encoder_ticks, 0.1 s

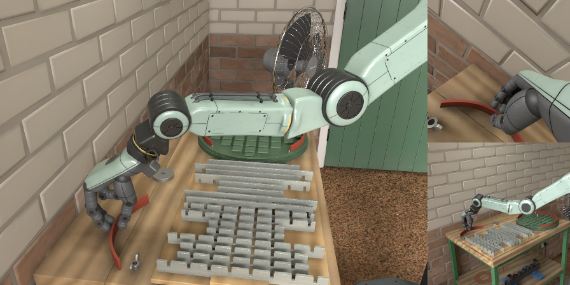R joints -7 49 47 -14 -63 25, 875 64 18, 0 1 -100, 96 -27 -1, 10, tips 19 41 148, 31 71 150, 8 71 149, -13 49 80. Torso joints 627. Base. Camera 776 733 514, -14 -88 -44, -99 16 -1
1974,2610,2586,1884,1334,2330,10,19,41,148,31,71,150,8,71,149,-13,49,80,627,0,0,2048

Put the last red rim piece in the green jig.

1973,2610,2586,1884,1334,2330,5,19,44,148,31,67,150,8,68,149,-13,49,80,627,0,0,2048
